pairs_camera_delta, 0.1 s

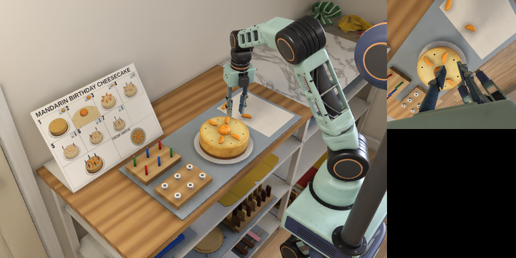R 156 -74 1432, -1 76 65, 95 -20 25, 36. Base. Camera 1016, 1 -76 -65

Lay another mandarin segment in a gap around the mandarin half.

position x=+12 y=-14 z=+18 rotation rx=+0.1 ry=-6.9 rz=-5.8 | base forward=+0 left=+0 turn_left=+0.0
